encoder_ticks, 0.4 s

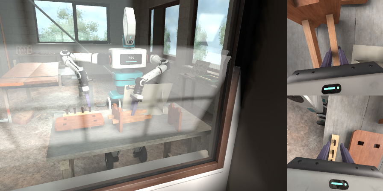R joints 74 110 -100 134 84 -65 -66, 223 -398 94, 0 14 -99, 100 -1 0, 44. L joints 86 0 -108 71 96 -57 -16, 477 -105 71, 2 -26 -96, -100 -9 0, 24. Torso joints 402. Base. Camera 1807 -562 668, -88 37 -30, 38 93 2
2893,3298,905,3572,2999,1311,1296,44,3024,2052,815,2855,3145,1404,1864,24,402,0,0,2048

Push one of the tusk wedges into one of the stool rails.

2860,3266,856,3546,2949,1382,1323,44,3024,2056,817,2858,3146,1406,1861,0,402,0,0,2048
